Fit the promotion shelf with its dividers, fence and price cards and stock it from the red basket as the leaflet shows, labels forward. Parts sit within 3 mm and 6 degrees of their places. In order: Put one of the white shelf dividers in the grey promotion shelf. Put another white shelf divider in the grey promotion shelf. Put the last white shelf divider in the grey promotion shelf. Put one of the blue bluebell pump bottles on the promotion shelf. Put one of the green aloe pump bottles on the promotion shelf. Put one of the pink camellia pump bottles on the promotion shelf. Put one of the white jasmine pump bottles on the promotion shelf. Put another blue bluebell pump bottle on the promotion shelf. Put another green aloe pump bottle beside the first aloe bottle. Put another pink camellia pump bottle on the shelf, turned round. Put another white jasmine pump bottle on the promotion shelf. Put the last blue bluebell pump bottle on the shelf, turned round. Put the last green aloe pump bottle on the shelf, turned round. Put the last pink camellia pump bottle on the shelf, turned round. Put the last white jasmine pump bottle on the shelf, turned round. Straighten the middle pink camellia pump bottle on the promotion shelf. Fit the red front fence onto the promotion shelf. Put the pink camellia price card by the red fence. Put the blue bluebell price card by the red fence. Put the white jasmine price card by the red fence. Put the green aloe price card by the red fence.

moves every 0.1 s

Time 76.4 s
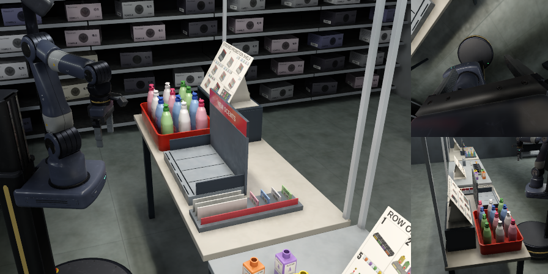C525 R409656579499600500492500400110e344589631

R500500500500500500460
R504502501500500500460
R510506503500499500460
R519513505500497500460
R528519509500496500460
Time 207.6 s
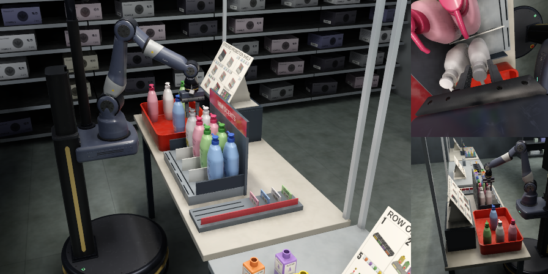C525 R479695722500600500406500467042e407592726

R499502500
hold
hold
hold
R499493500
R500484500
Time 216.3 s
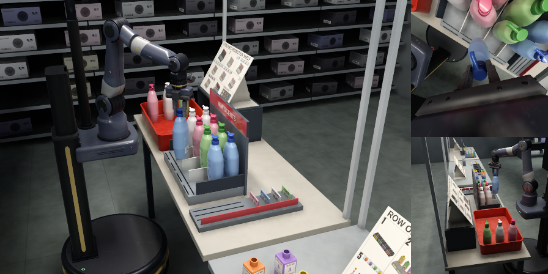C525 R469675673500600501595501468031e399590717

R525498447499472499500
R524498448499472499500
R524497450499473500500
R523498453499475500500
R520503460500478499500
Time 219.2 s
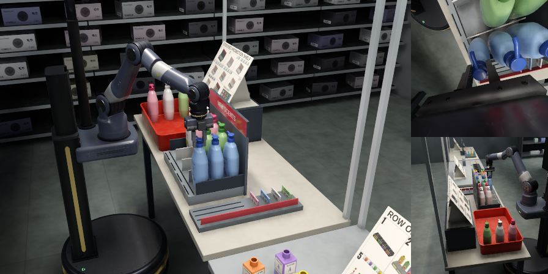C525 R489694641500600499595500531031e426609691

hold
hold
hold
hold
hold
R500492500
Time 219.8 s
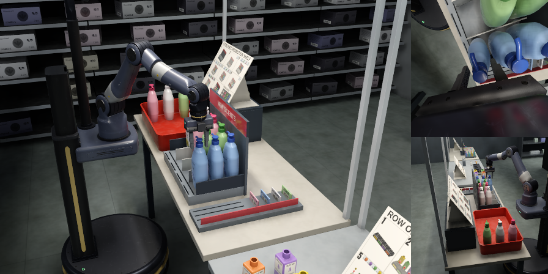C525 R488695641500600500595501531050e426609691

R500482500
R500471501
R499465504
R498472514
R497484526
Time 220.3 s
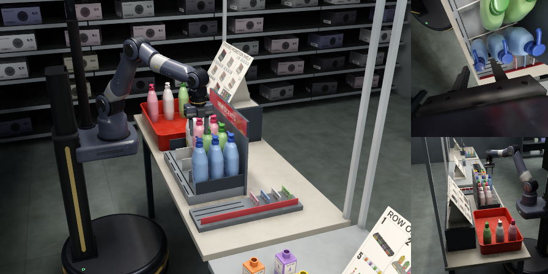C525 R488681645500600499595500531050e423606694

R495493539500501500500
R494497549
R493499555501501500500
R493500557
R494500555
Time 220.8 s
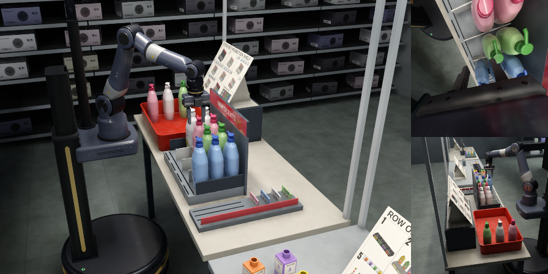C525 R485680673500600500596500529050e415597709

R494500555500501501500
R494500554
R493500555501501500500
R493500556
R494500555
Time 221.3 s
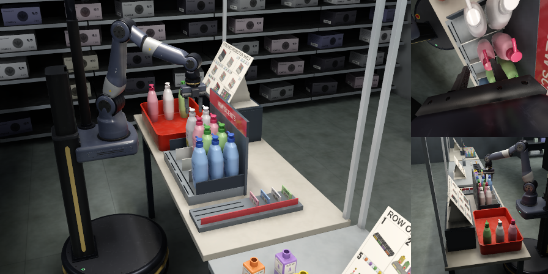C525 R481681703500600499596501528050e406592721

R494500555501501500500
R494500554
R494500555
R494501555501501500500
R494500556
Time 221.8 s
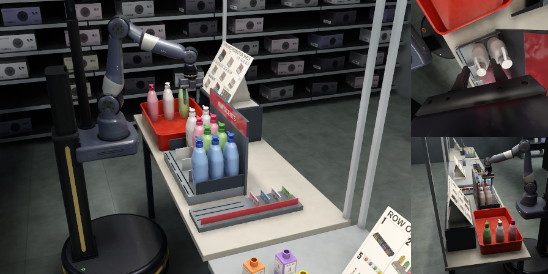C525 R477681733500600499597500526050e400590729

R494500554
R494500554501501500500
R494501555
R494501554
R494500555500501501500
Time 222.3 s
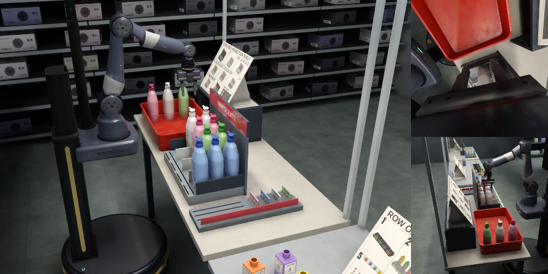C525 R473682763500600499597500525050e400590735

R494500555
R495501555501501500500
R495501555
R494501555501501500500
R494500554
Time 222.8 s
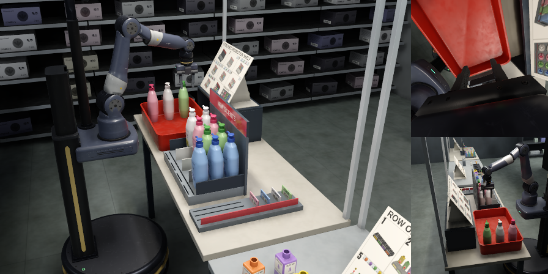C525 R469682793500600499597500523050e406593746

R494500555
R495501555501501500500
R494501555
R494500554
R494500555501501500500
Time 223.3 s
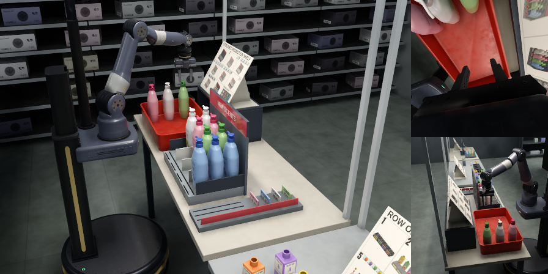C525 R466682821500600499598500522050e411600761

R494501555
R494501553
R494500554
R494501554501501500500
R494505550
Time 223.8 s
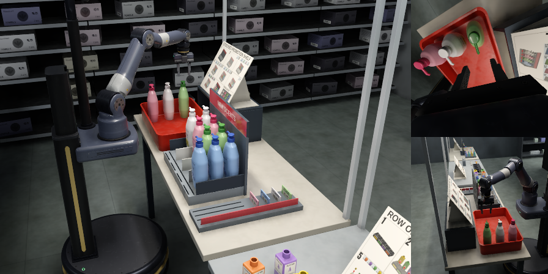C525 R462683854500600500598500520050e416614781

R495508543
R497511527
R498513514
R499508504
hold
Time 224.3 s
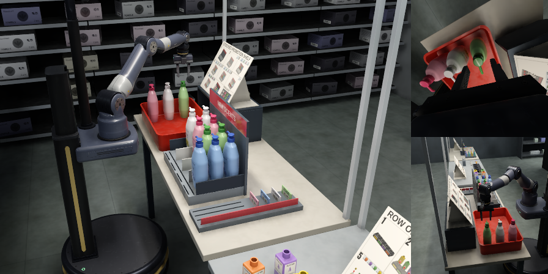C525 R461689865500600500598500520050e418626792

hold
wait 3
R500499498
R500499497
R500499497
hold
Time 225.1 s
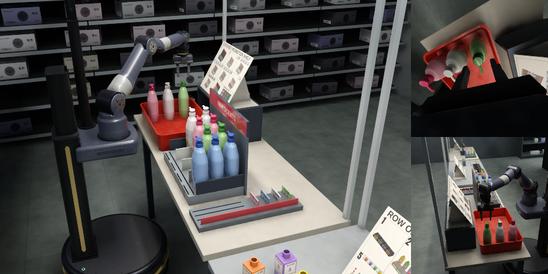C525 R461689865500600500598500520050e418625792

hold
R499507498500501500500
R498516498500502500500
R497525499
R498529499500501500500
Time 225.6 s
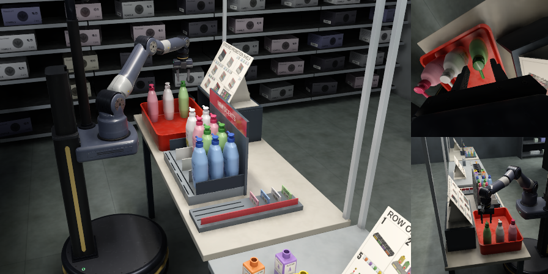C525 R460697865500600500598500518050e418626792

R499527498
R499519498
R499510499
hold
hold
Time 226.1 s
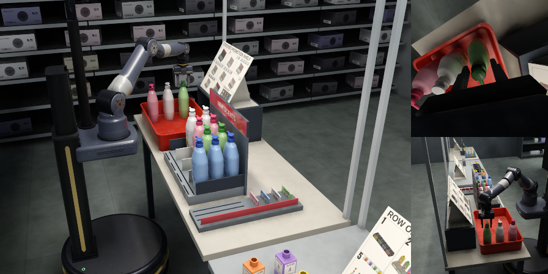C525 R460704864500600500598500518050e419628793

R500498499500500500466
hold
R499499498
R499499498
hold
hold
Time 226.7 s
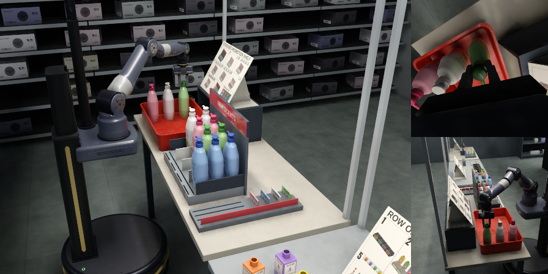C525 R460704864500600500598500518031e419627793

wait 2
R500493499
R500485499
R499472499
R499461499
R499451499
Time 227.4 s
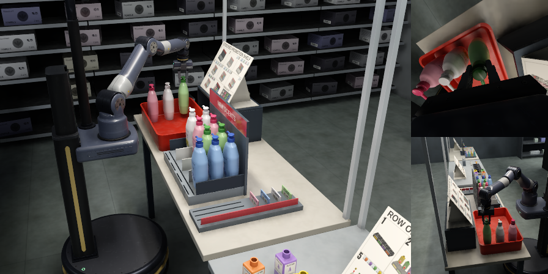C525 R460695864499600499598501518031e418626792

R500448499
R500453497
R500460494501502499500
R499469483501507499500
R499474470501512500500
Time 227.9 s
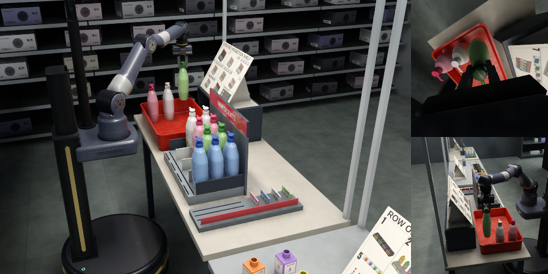C525 R460673861500600500599500513031e417621788

R498477458500516500500
R498478452499519500500
R498478449500520500500
R498479448500521501500
R497479448500521501500
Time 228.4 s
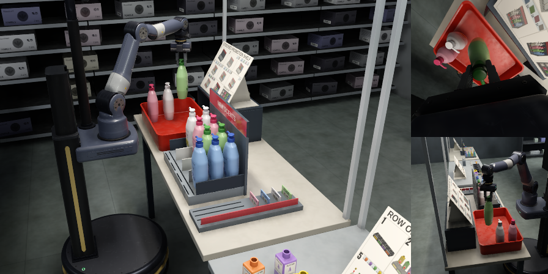C525 R460663836500600500597500478031e410602768

R498479448500521500500
R498478448500520499500
R498478447499521500500
R498479447500521500500
R499479447500521500500
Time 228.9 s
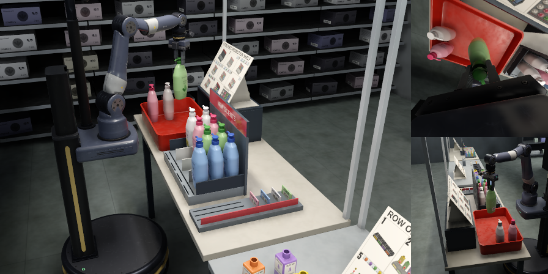C525 R460654808500600500581500442031e400592748

R499478448500521500500
R499478447500521500500
R498480448500520500500
R498479447500521500500
R499479449500521500500
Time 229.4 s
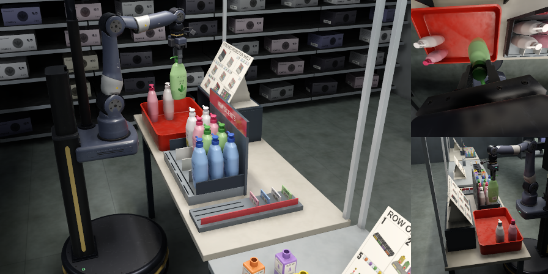C525 R459645782500600500555500417031e389588734

R499480449500520500500
R499480449500520500500
R499479448499521500500
R500480447499521500500
R500482447500521499500
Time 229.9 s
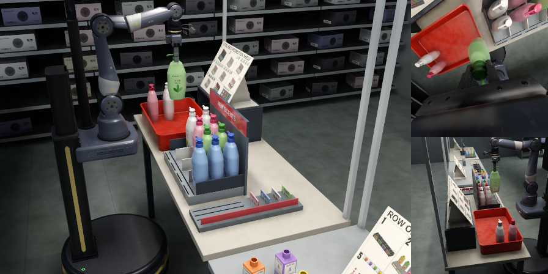C525 R459634752499600500515500401031e380588728

R499486446500522499500
R499490446499522500500
R499493444499522500500
R500497444500522500500
R499502446500521500500
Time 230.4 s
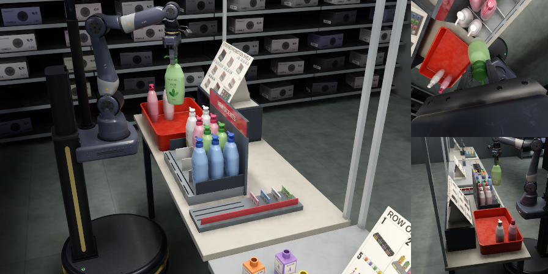C525 R458631722500600501473501404031e376588729

R499508446499521500500
R499516449499520500500
R499524452500519501500
R499528455500518501500
R499531455500518500500
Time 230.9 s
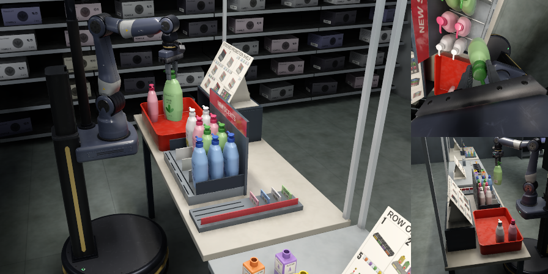C525 R458642696500600500439500420031e381588728

R501532457500518500500
R504531459500518501500
R512532462500518501500
R521534466499518500500
R530534472499517500500
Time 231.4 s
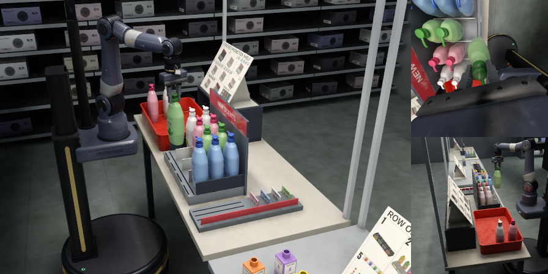C525 R463661674500600500416500446031e393589720

R533532477500516500500
R530531483501514500500
R524532487500511500500
R516532493500507500500
R509530497500503500500
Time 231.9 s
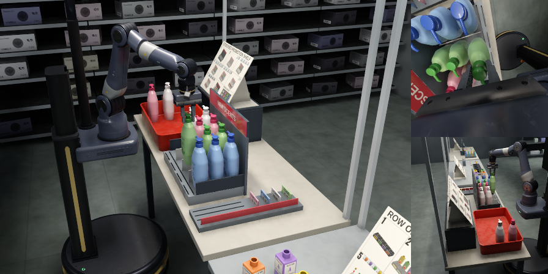C525 R477679665500600500405500467031e410595709

R504522500
R502514501
R500505501
R499500501
hold
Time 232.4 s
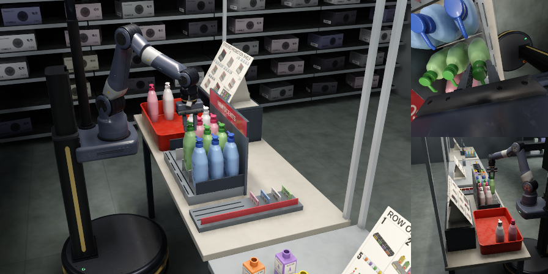C525 R478687665500600500405500468031e413596707

hold
hold
hold
R500497501
R500497502
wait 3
R500502500500501500500
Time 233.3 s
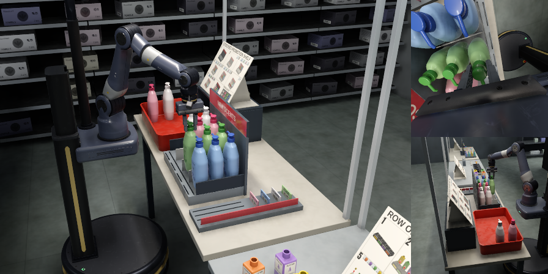C525 R478687666500600500405500468031e413596707

R501508500
R501511500500501500500
R501510500
R499509500
R499510500500500500519
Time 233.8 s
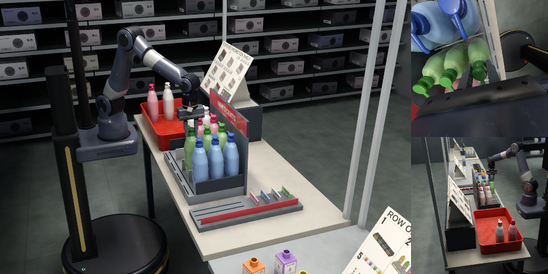C525 R479694666500600500405500469031e416598706

R499505500
hold
hold
hold
hold
R499492501
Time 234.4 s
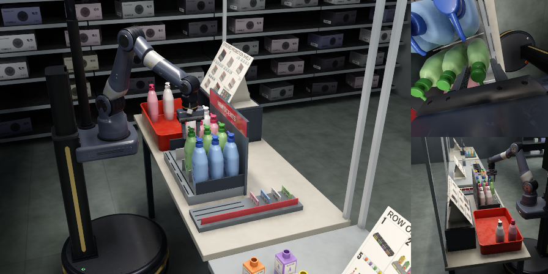C525 R479695666500600500405500469050e416598705

R499483501
R500471501
R499466502
R496472511
R492483522
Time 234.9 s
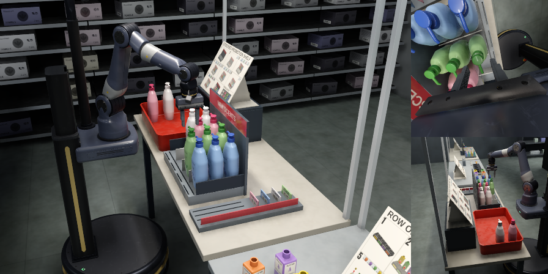C525 R478681669500600500405500469050e411595709

R489492535
R485498545500501501500
R483500551
R483500551501501500500
R483500551
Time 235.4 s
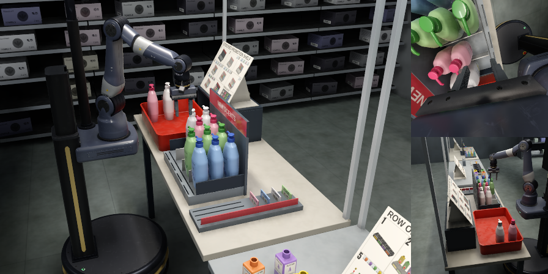C525 R470680691500600499405500470050e398590721

R483500551
R482500551
R482500552
R483501550501501500500
R483501552
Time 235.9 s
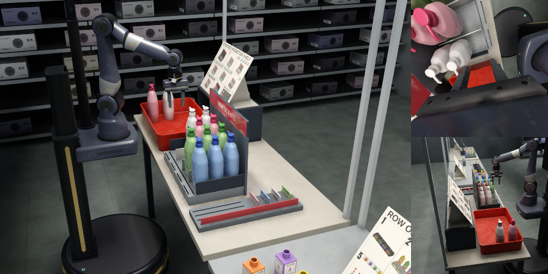C525 R460681719500600499404500471050e384588728

R483500551
R483500551501501501500
R483501551
R484501552
R483500552
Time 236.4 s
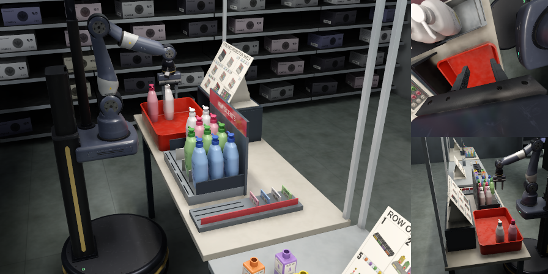C525 R450681747500600499404500472050e377588727

R483500552501501500500
R483501552
R484501551
R483500552
R483500552501501501500
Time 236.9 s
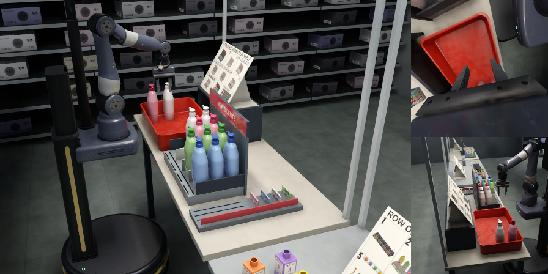C525 R441682775500600499404500473050e380588728

R483501553
R484501551
R483501551
R483501552501501500500
R483501552
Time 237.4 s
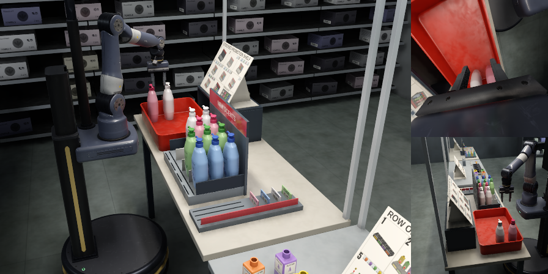C525 R431682803500600499403500474050e388589740

R484500552
R483500552
R483501552501501501500
R484501551
R484502551
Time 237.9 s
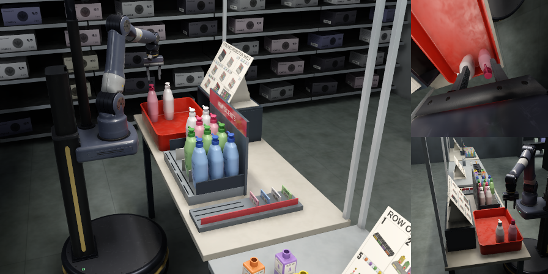C525 R420683834500600499403500476050e392594758

R484505546
R486508540501501500500
R491512526
R496513512
R499508503
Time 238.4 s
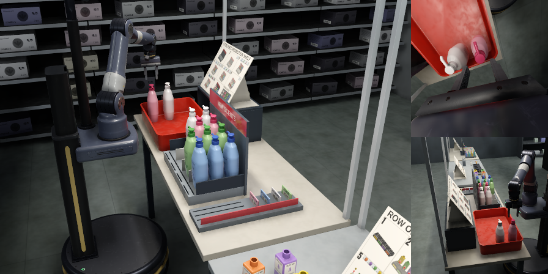C525 R415688849500600500403500476050e393600773

hold
hold
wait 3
R501499498
R501499497
hold
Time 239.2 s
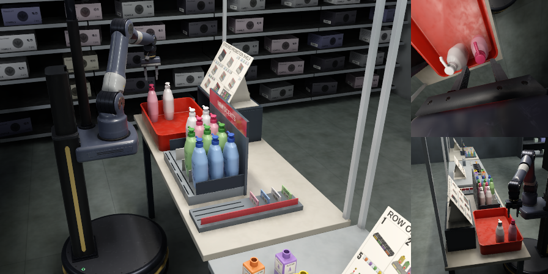C525 R415688849500600500403500476050e393600773

hold
hold
R499508498500499500500
R498517496
R499525496500499500500
R499528497500499500500
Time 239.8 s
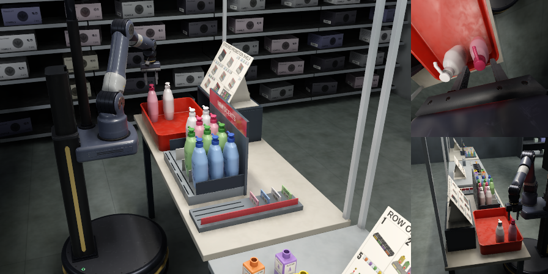C525 R414697848500600500403500475050e394601774

R500526498
R500520499
R500510499
hold
hold
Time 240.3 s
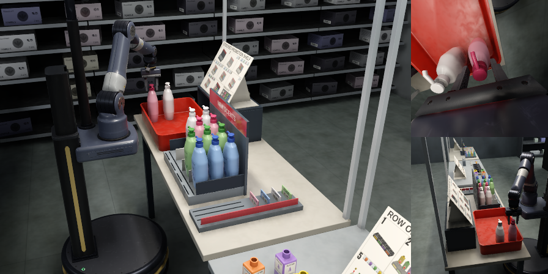C525 R414704848500600500403500475050e395604778

R500499499500500500466
hold
hold
hold
hold
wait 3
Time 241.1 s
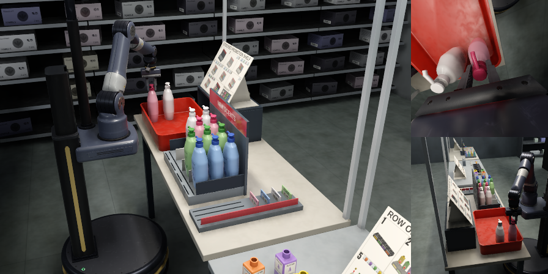C525 R414704848500600500403500475031e395604778

R500493499
R500485499
R500472500
R500459500
R500452500
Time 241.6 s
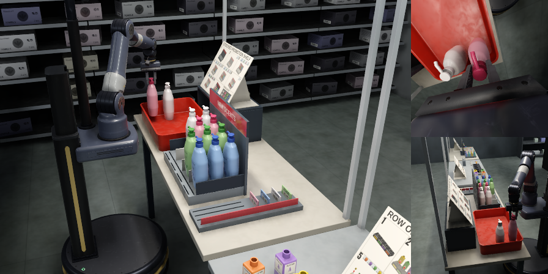C525 R414692848500600499403499475031e394601774

R500451499
R500458497501499499500
R501466494501496500500
R502477484501491500500
R505486473501486500500
